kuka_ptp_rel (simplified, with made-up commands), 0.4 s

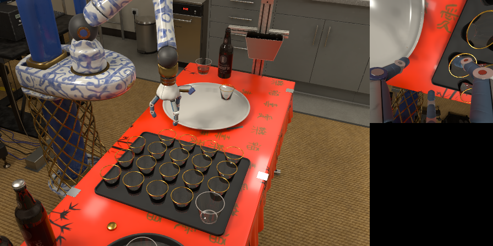R joints -36 49 -48 124 64 38 43, 433 -26 101, 0 0 -100, -19 -98 0, 99, tips 0 -58 146, 50 29 147, -50 29 147. Torso joints 576. Base. Camera 913 -1038 865, -31 75 -58, 92 38 1

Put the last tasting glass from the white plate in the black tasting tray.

PTP_REL {A1 -10.97, A2 3.48, A3 -0.83, A4 -7.82, A5 -2.52, A6 4.13, A7 18.20}
GRIP(99.6)
